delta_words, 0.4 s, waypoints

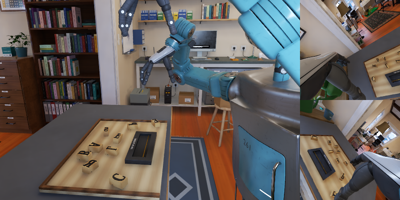R 32 187 857, 0 100 0, -98 0 -21, 96, tips 15 -12 123, 21 106 124, 4 106 125. L -1 -3 549, 0 100 0, 98 0 21, 96, tips 15 12 123, 21 -106 124, 4 -106 125. Base. Camera 1280, 0 29 96, 100 1 0

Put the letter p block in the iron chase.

R near 1 tipaway 0 L near 1 B515473544
